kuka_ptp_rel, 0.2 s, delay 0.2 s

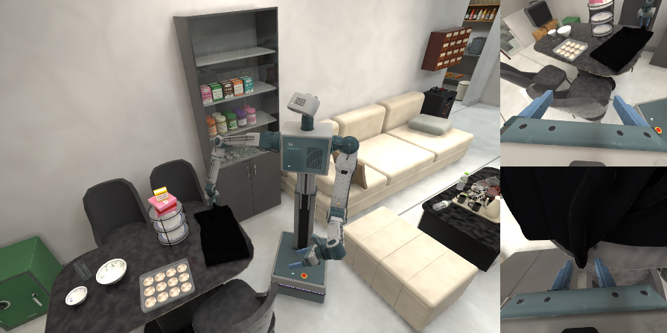R joints -57 66 79 67 -39 -50, 57 -728 792, -21 -13 -97, 68 -73 -5, 41. L joints 35 -4 78 54 -102 -90, 664 27 1100, 1 -83 -56, -94 19 -29, 110. Torso joints 915. Camera 1448 114 2162, -79 -28 -55, -28 96 -8

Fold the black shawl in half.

R: PTP_REL {A1 -0.20, A2 -0.12, A3 0.00, A4 -0.15, A5 0.69, A6 0.19}
L: PTP_REL {A1 -0.05, A2 -0.02, A3 0.14, A4 -0.02, A5 -0.04, A6 0.05}
